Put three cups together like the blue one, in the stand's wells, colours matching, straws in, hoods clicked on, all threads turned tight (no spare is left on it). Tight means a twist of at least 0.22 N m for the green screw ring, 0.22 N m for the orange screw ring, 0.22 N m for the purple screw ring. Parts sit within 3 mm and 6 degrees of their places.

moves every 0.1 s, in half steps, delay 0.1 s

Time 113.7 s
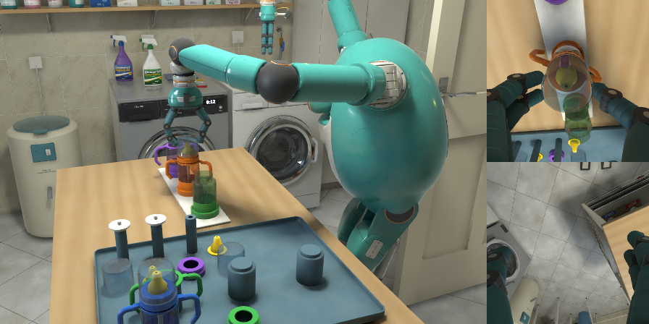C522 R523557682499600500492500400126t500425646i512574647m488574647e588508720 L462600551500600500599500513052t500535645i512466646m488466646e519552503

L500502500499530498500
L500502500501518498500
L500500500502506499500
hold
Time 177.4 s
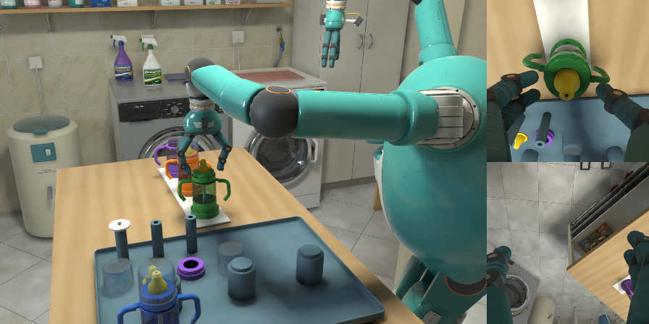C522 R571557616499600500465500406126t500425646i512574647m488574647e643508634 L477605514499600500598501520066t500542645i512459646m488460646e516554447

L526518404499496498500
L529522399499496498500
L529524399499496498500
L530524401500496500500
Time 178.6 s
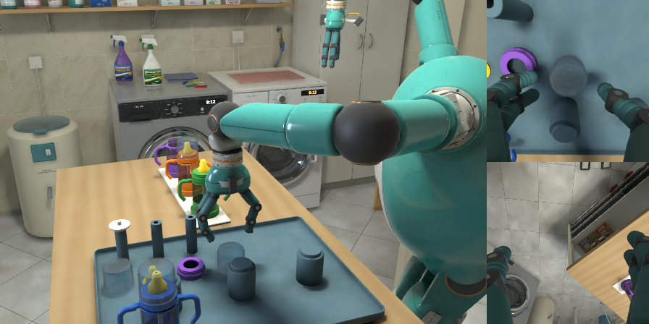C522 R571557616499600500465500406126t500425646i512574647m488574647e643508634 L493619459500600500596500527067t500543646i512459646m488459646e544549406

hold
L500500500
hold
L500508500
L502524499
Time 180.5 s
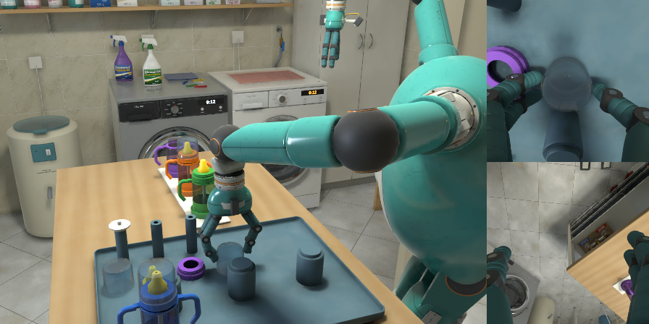C522 R571557616499600500465500406126t500425646i512574647m488574647e643508634 L493629458500600500596500528055t500536646i512464647m488463646e544552405

Lm500501500
Lt500495499i500503499m500501500
Lt500492499i500506499m500504500
L500490500t500489498i500507498m500506499
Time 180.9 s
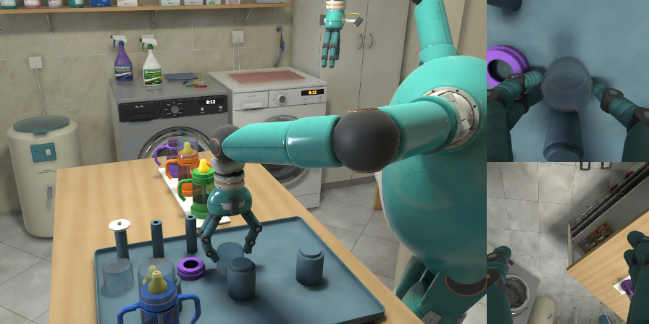C522 R571557616499600500465500406126t500425646i512574647m488574647e643508634 L493629458500600500596500528055t500536646i512464647m488465647e544552405

L500470500t500491498i500507499m500507499
L500446506t500490498i500508499m500508499e504478501
L496428516e496476509
L491424536
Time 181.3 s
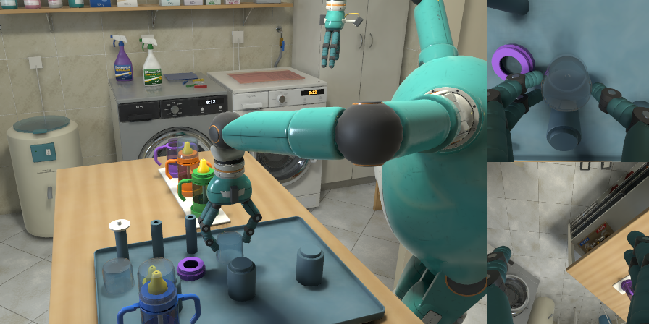C522 R571557616499600500465500406126t500425646i512574647m488574647e643508634 L493621459500600500596500528052t500534645i512465647m488465647e545549405

L482430558
L478440572
L475440579
L477440578
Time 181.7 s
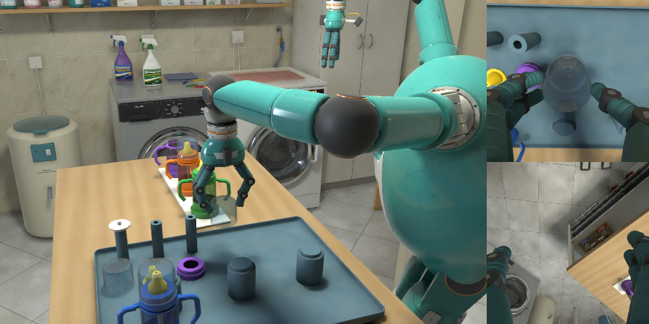C522 R571557616499600500465500406126t500425646i512574647m488574647e643507634 L489606472500600500596500528052t500534645i512465647m488466647e538548411

L477440578
L477442578
L477444578
L475442579
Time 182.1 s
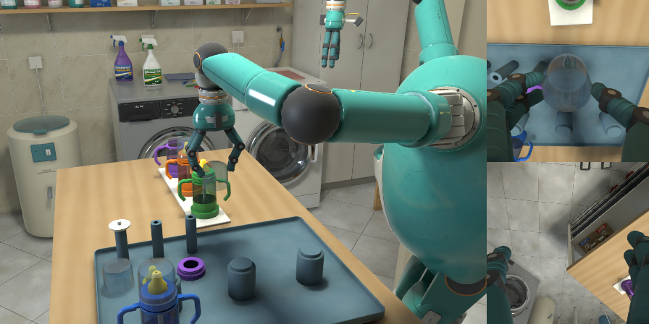C522 R571557616499600500465500406126t500425646i512574647m488574647e643507634 L484593489500600500596500528052t500534645i512465647m488466647e527548425

L475442579
L478448580e475466583
L477458583e481460586
L477476577e484472581
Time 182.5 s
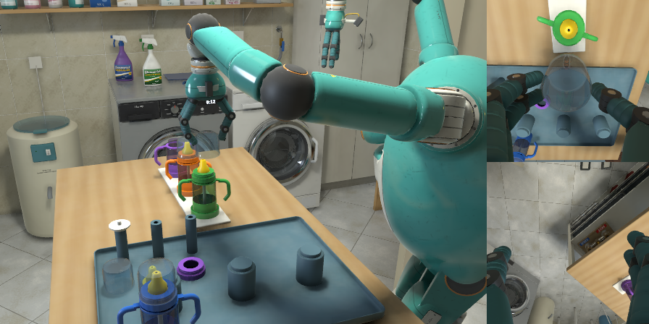C522 R571557616499600500465500406126t500425646i512574647m488574647e643507634 L479581506500600500596500528052t500534645i512465647m488466647e519543443

L482506563e487498561
L486536541
L493562520
L497568505
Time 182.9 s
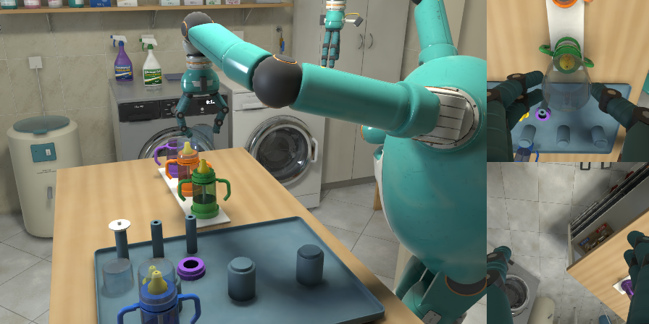C522 R571557616499600500465500406126t500425646i512574647m488574647e643508634 L476584519500600500596500527052t500534645i512465647m488466647e516542457

L500556500
L502536499
hold
hold
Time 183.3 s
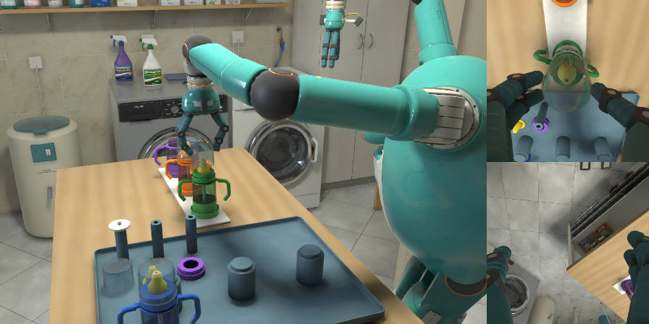C522 R571557616499600500465500406126t500425646i512574647m488574647e643508634 L476595519500600500596500527052t500534645i512465647m488466647e515547456

hold
L501506498500494500500
L501512496500484500500
L501516496500476500500
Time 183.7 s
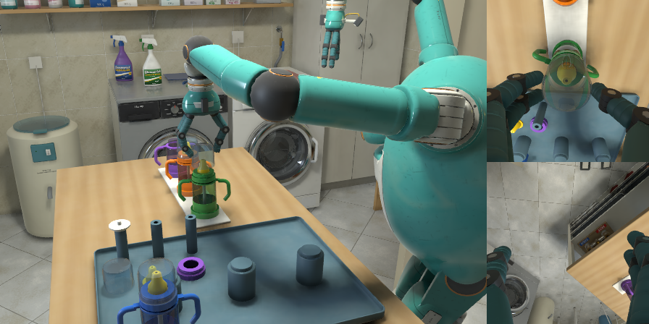C522 R571557616499600500465500406126t500425646i512574647m488574647e643508634 L476596518500600500595500531052t500534645i512465647m488466647e515547455

L501514498500470500500
L502512499500468500500
L501506502500468500500
L501504502500468500500
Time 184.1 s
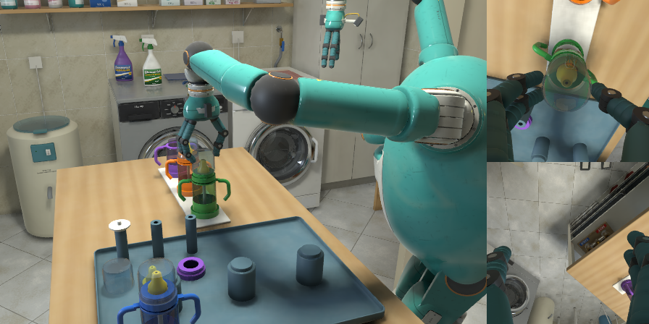C522 R571557616499600500465500406126t500425646i512574647m488574647e643508634 L476598518500600500586500551052t500534645i512465647m488466647e515549454

L501504502500468500500
L500504500500468500500
L500504500500468500500
L500506500500466500500
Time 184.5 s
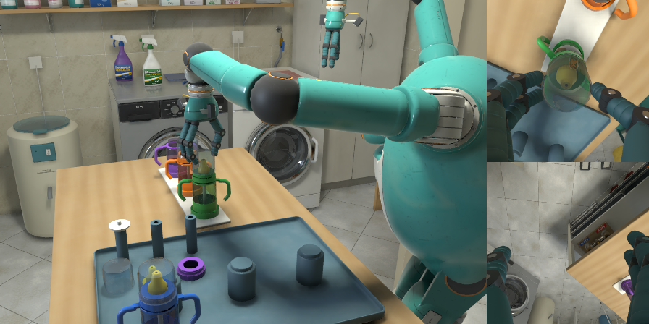C522 R571557616499600500465500406126t500425646i512574647m488574647e643508634 L476599518500600500569500573052t500534645i512465647m488466647e515549454

L500504500501466502500
L500502500500468500500
L500504500500470500500
L501502502500482500500
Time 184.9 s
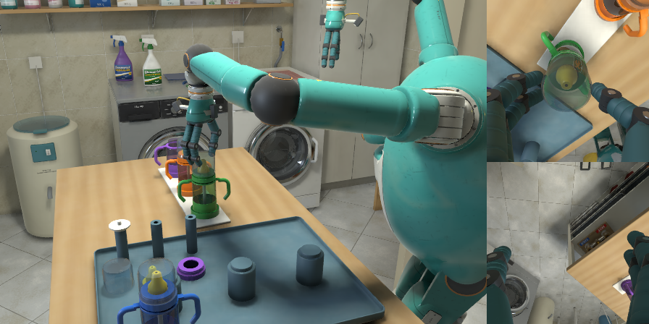C522 R571557616499600500465500406126t500425646i512574647m488574647e643508634 L476600518500600500551500586052t500534645i512465647m488466647e515549454

L500500500500494500500
hold
hold
L500502500t500485497i500512498m500512497
L500508500t500478494i500518496m500518495
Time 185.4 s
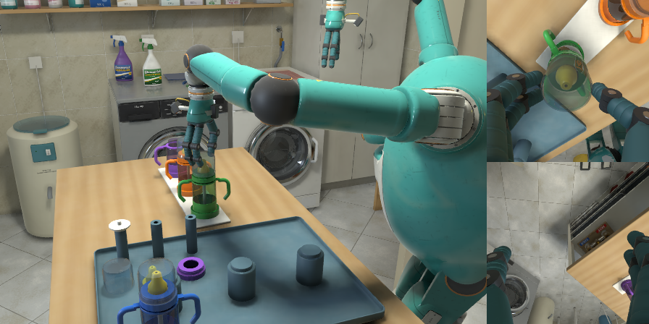C522 R571557616499600500465500406126t500425646i512574647m488574647e643508634 L476600518500600500546500589053t500535645i512465647m488465647e515549454

L500514500t500477494
L500514500m500518496
L500518500
L500524500
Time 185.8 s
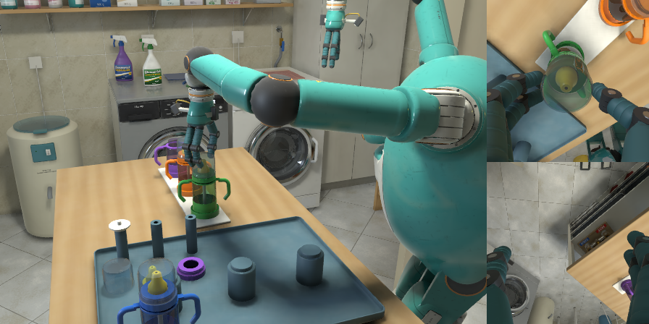C522 R571557616499600500465500406126t500425646i512574647m488574647e643507634 L476601518500600501546500589052t500534645i512465646m488466646e515550454

L500526500
L500528500
hold
L501528498
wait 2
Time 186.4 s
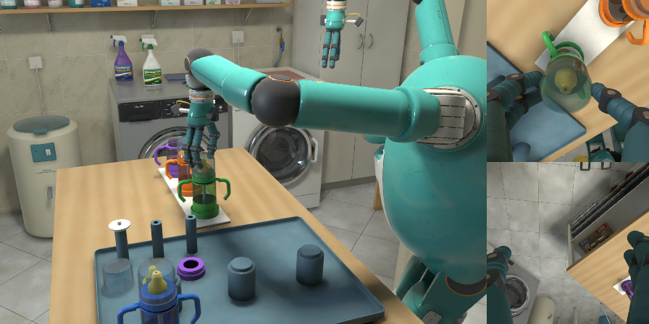C522 R571558616499600500465500406126t500425646i512574647m488574647e643507634 L476602519499600501546500589051t500534645i512465646m488466645e515550454

hold
hold
L501530498
hold
L499528498
hold
hold
L501530498
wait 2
L499514498t500489498i500510499m500509499
L500502500t500499500i500501500m500501500
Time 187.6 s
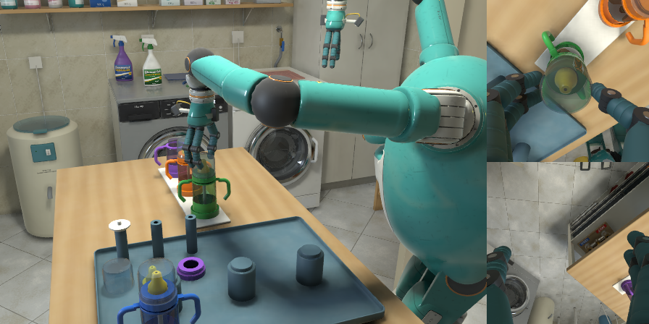C522 R571557616499600500465500406126t500425646i512574647m488574647e643508634 L476602519499600501546500589051t500534645i512465646m488465645e515550454

L498500501t500501500i500499500m500499500
L500498500t500502500i500497500m500497500
L502494499t500503500i500496500m500497500
L500488500t500503500i500496500m500496500
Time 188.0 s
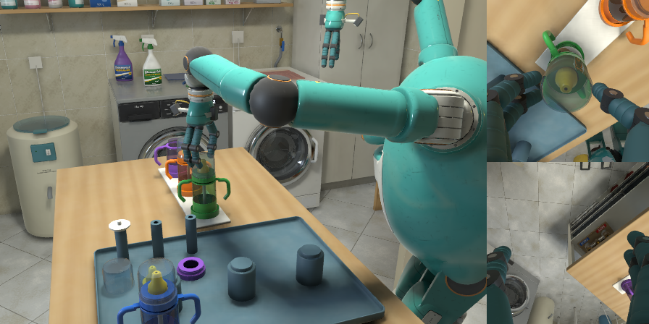C522 R571557616499600500465500406126t500425646i512574647m488574647e643508634 L476601519500600500546500589056t500536645i512463646m488464646e515550454

L500480500t500504500i500498500m500498500
L501472502
L498468501m500499500
L500472500m500499501
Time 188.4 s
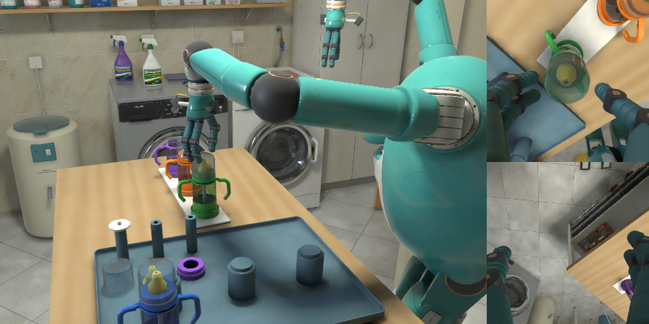C522 R571557616499600500465500406126t500425646i512574647m488574647e643508634 L476596519500600500546500589063t500540645i512460646m488461646e515548455

L500484500
hold
hold
hold
